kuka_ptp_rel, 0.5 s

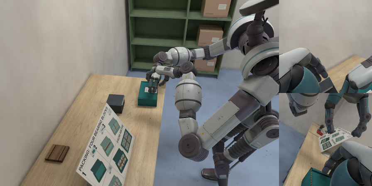R joints 40 49 -30 109 98 -56 -54, 590 -137 93, 9 39 -92, 20 89 40, 37, tips 22 31 153, 30 88 155, 6 88 154. L joints 61 28 -64 135 -6 -90 67, 579 -67 226, 44 -17 -88, -88 9 -46, 60, tips 21 -18 153, 29 -98 155, 5 -98 155. Torso joints 500. Base. Camera 493 1080 1018, 13 -78 -61, -99 -16 -1

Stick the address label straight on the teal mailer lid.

R: PTP_REL {A1 3.58, A2 -2.04, A3 -0.51, A4 -3.34, A5 0.08, A6 -2.18, A7 0.08}
R: GRIP(40.8)
R: SET_thumb({thumb_x -0.6, thumb_y 0.2, thumb_z 0.5})
L: PTP_REL {A1 -0.03, A2 -0.02, A3 -0.05, A4 0.09, A5 -0.08, A6 -0.09, A7 0.01}
L: GRIP(59.6)
